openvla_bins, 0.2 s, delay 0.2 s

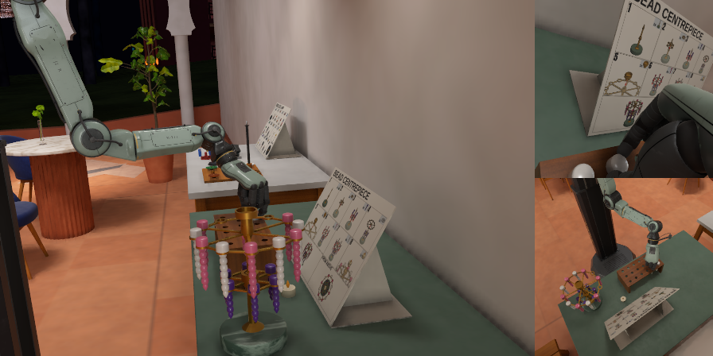R -39 104 1525, 7 97 22, 82 7 -57, 8, tips 20 38 148, 21 76 149, 9 54 78, -13 51 69. Camera 594, -5 -97 -23

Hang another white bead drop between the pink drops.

128 103 122 128 128 128 0 128 128 128 128 128 128 128 128 128 128 128 128
